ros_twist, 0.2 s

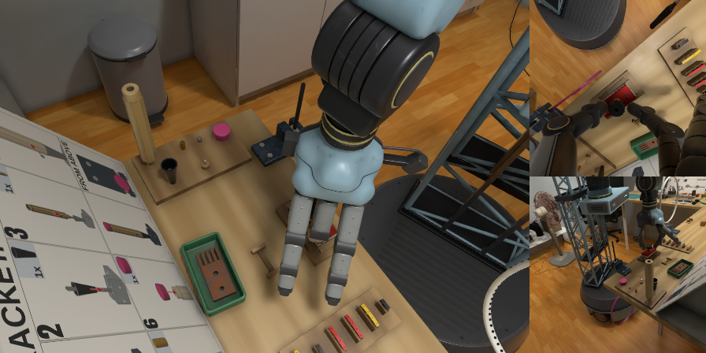R 444 -286 70, 0 0 -100, 90 44 -1, 33, tips 0 -29 176, 30 125 157, 0 27 178, -30 125 157. Camera 744 -207 578, -49 -28 -83, -58 81 7

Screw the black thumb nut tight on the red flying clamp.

twist: {linear: {x: -0.004, y: 0.002, z: 0.001}, angular: {x: -0.01, y: 0.01, z: 1.98}}
gripper: {position: 0.033}
thumb: {thumb_x: 0.000, thumb_y: 0.000, thumb_z: 0.000}
index: {index_x: 0.000, index_y: 0.000, index_z: 0.000}
middle: {middle_x: 0.000, middle_y: 0.000, middle_z: 0.000}
ring: {ring_x: 0.000, ring_y: 0.000, ring_z: 0.000}
